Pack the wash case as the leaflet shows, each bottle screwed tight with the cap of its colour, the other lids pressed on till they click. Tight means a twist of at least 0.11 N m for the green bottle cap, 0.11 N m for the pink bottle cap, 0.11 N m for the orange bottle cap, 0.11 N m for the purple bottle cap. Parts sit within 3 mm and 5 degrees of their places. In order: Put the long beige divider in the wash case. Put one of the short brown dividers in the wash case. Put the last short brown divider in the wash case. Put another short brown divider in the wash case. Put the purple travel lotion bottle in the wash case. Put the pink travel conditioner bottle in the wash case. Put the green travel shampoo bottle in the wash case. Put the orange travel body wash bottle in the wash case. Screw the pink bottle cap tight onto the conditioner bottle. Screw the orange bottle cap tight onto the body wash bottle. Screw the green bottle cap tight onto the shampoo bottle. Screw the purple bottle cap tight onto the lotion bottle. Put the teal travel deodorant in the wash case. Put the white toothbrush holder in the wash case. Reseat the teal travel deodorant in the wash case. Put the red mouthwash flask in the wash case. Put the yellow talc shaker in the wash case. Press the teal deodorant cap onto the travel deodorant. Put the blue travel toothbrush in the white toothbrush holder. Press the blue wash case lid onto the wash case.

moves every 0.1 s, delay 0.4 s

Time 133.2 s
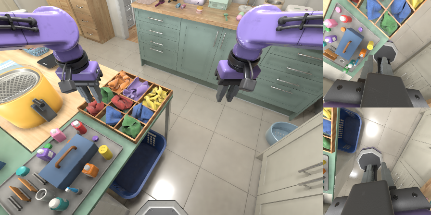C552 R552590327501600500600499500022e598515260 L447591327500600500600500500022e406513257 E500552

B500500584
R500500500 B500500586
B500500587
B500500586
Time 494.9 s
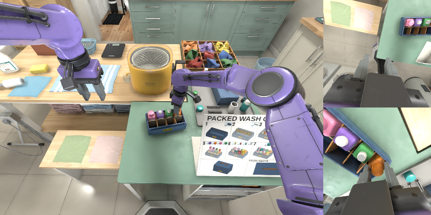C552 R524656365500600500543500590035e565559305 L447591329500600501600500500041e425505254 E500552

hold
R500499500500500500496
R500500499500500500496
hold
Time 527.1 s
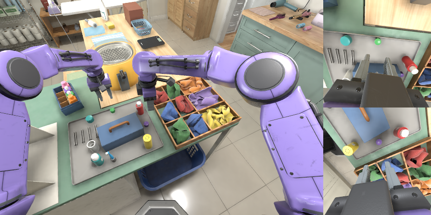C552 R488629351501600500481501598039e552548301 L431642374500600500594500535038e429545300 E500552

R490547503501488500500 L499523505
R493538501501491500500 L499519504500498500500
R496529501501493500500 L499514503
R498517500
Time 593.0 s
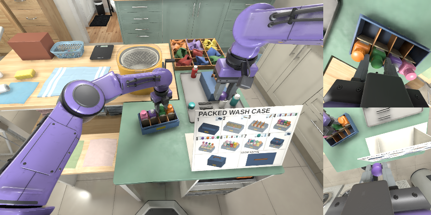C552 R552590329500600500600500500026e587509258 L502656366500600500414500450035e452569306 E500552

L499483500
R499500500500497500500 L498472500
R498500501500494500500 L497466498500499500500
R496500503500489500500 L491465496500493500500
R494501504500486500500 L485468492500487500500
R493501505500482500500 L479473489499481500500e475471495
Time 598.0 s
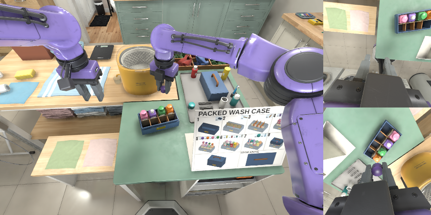C552 R503611358500600500410500543026e565547302 L446591329501600500600499497035e424505254 E500552

R484530506500479500500
R483530506500478501500
R484530506500478501500
R488530506501478500500e485527500
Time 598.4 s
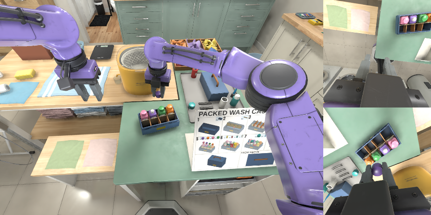C552 R498622360500600500402500518026e560556304 L445591329500600500600500500035e422506254 E500552

R493529504501479500500 L501500500
R497527502501480500500
R500524502500482500500
R500520501500485500500
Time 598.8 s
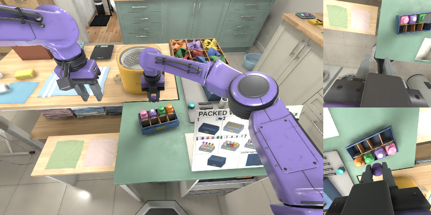C552 R492632362500600500400500492026e553564305 L445591329500600500600500500035e422506254 E500552

R500515500500489500500
R500509499
hold
R501501500500499500500
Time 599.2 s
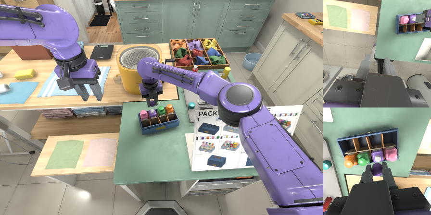C552 R490642363500600500405500468026e549572305 L445591329500600500600500500035e422506254 E500552

hold
L500500500
hold
hold
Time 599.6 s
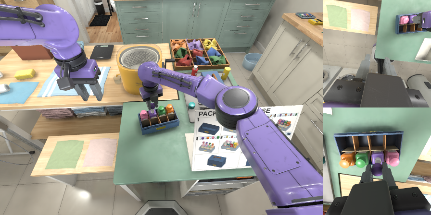C552 R490646363500600500409500459026e549574305 L445591329500600500600500500035e422506254 E500552

R500500500
R500501500
R500502500
R499503500
R499503499
R499503499
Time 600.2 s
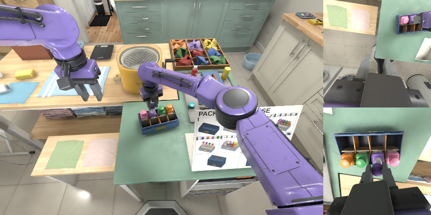C552 R490646363500600500409500458026e549574305 L445591329500600500600500500035e422506254 E500552

R499503499
R499504499
R499504499
R500504499
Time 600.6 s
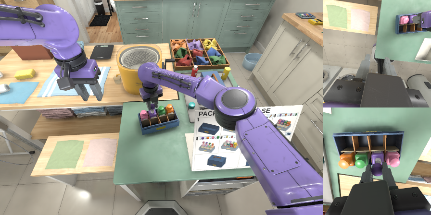C552 R490647363500600500409500458026e548575305 L445591329500600500600500500035e422506254 E500552

R500504500
R500504500
R500504500
R500503500
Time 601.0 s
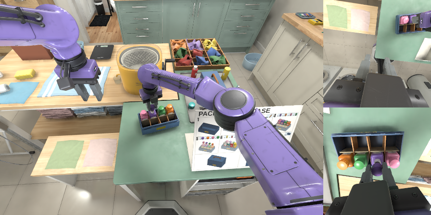C552 R490648363500600500409500458026e548575305 L445591329500600500600500500035e422506254 E500552

R500503500
R500503500
R500504501
R500504501
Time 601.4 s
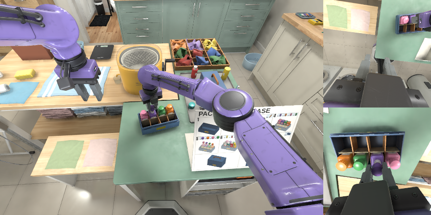C552 R490650363500600500409500458026e547576305 L445591329500600500600500500035e422506254 E500552

R500504500
R500503500
R500503499
R500503500
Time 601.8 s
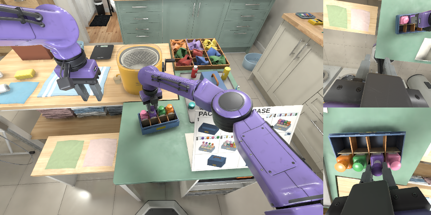C552 R490651363500600500409500458026e547577305 L445591329500600500600500500035e422506254 E500552

R499504499
R500500500
hold
hold
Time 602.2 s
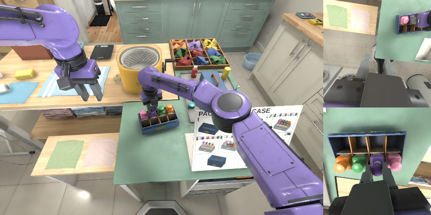C552 R490652363500600500409500458026e547577305 L445591329500600500600500500035e422506254 E500552

hold
hold
hold
hold
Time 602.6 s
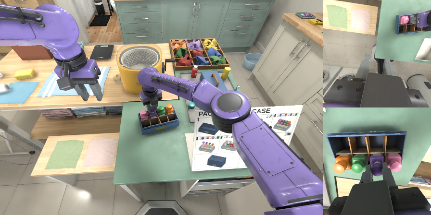C552 R490652363500600500409500458026e547578305 L445591329500600500600500500035e422506254 E500552

hold
R500500499500500501500
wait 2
R500501500
R500502500
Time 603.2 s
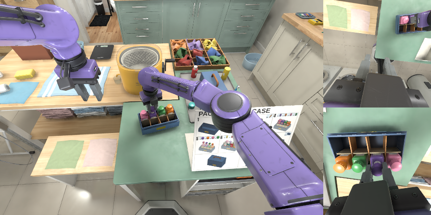C552 R490652363500600500409500458026e547577305 L445591329500600500600500500035e422506254 E500552

hold
R500502500
R500503500
R500503500
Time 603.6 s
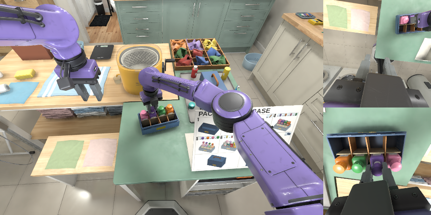C552 R489652363499600500409499458026e547577305 L445591329500600500600500500035e422506254 E500552

R499503500
R499503500
R500503499
R500503500501500500500
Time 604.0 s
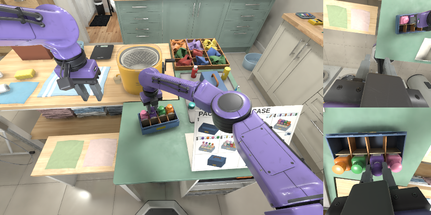C552 R490653363499600500409499458026e547578305 L445591329500600500600500500035e422506254 E500552

R500500500500500500500
hold
hold
hold
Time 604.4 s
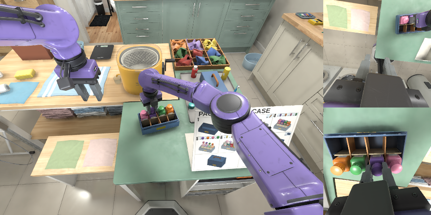C552 R489654363499600500409499458026e547578305 L445591329500600500600500500035e422506254 E500552

hold
hold
R501500500501501500500
R501501500501508500500
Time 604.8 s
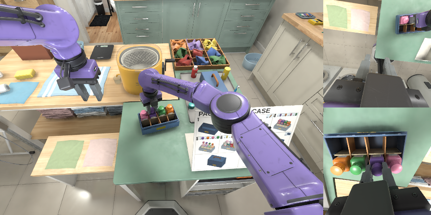C552 R489654363499600500409499458026e547578305 L445591329500600500600500500035e422506254 E500552

R502501500500515500500
R502502500500521500500
R502502499500523500500
R501502499499528500500
R501502499499532500500
R501501500499535500500
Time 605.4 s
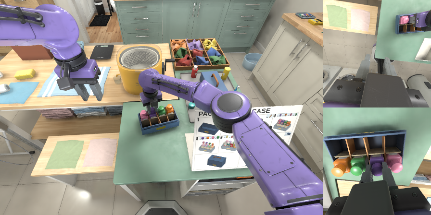C552 R489654363499600501406499465026e547578305 L445591329500600500600500500035e422506254 E500552

R500501499499536500500
R500502499500537500500
R500502499500537500500
R500501499500537500500
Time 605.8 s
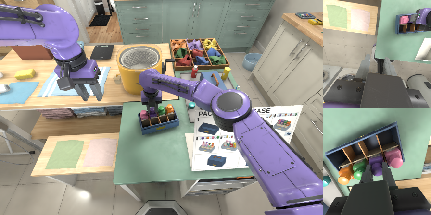C552 R490654363499600501400499496026e547576305 L445591329500600500600500500035e422506254 E500552

R500501500499537500500
R500502500499537500500
R500502500499537501500
R500501499500537501500
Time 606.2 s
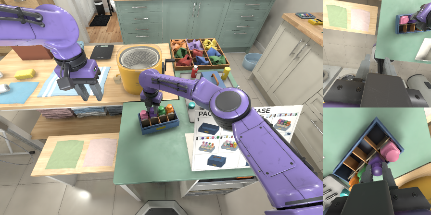C552 R490654363500600501408499538026e546574305 L445591329500600500600500500035e422506254 E500552

R500501499500537500500
R500501499500537500500
R500502500499537500500
R500502500499537500500
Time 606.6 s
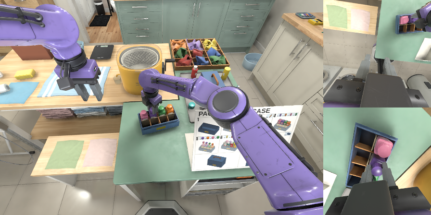C552 R490654363500600501432499574026e545573304 L445591329500600500600500500035e422506254 E500552

R500501500500537500500
R500501499500537500500
R500501500500537501500
R500502500500537501500
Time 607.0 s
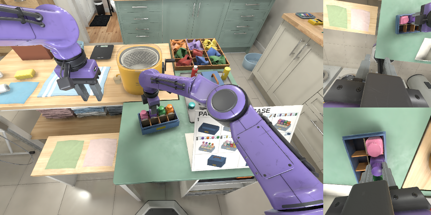C552 R490654363500600501470499596026e544571304 L445591329500600500600500500035e422506254 E500552

R500502500500537500500
R500501500500537500500
R500501500500537500500
R500501500499537501500
